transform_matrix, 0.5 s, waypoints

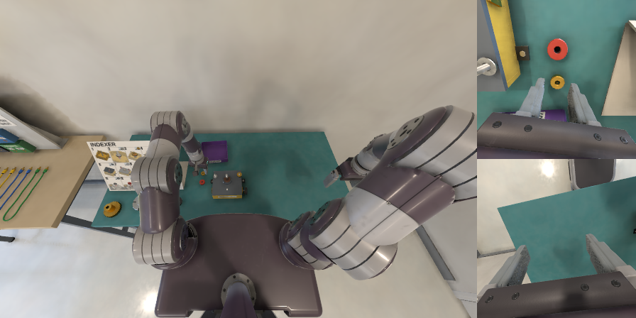R 267 -392 305, 0 0 -100, 0 100 0, 94. L 463 212 47, 0 0 -100, 17 99 0, 40. Base. Head 0 57. Camera 13 0 870, 54 0 -84, 0 -100 0
right matrix: -1.000 -0.001 0.004 0.267 -0.001 1.000 0.002 -0.392 -0.004 0.002 -1.000 0.305; gripper: 0.094
left matrix: -0.986 0.165 0.003 0.463 0.165 0.986 0.003 0.212 -0.002 0.003 -1.000 0.047; gripper: 0.040
base: 0.000 0.000 0.000
head: -0.002 0.995

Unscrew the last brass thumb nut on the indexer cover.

right matrix: -1.000 -0.001 0.004 0.267 -0.001 1.000 0.003 -0.392 -0.004 0.003 -1.000 0.305
left matrix: -0.345 0.939 0.005 0.451 0.939 0.345 0.004 0.144 0.002 0.006 -1.000 0.127; gripper: 0.038
